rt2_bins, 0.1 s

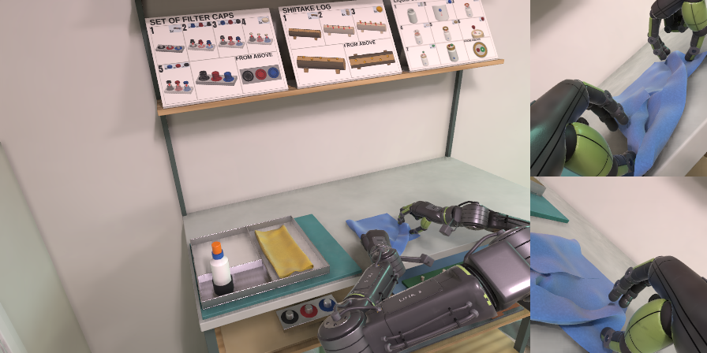R 549 8 29, 50 17 -85, 80 28 53, 31, tips 15 24 124, 24 70 125, 6 70 125, -10 40 66, -21 39 59. L 471 182 27, 48 -23 -85, -77 36 -53, 31, tips 15 -24 124, 24 -70 125, 6 -70 125, -10 -40 66, -21 -39 60. Base. Camera -248 731 699, 88 -26 -41, -32 -94 -9

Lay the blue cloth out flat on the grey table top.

0 128 128 127 128 128 128 173 128 128 128 128 128 128 128 128 128 128 128 128 128 128 128 128 128 128 128 128 128 171 128 128 128 128 128 128 128 128 128 128 128 128 128 128 128 128 128 128
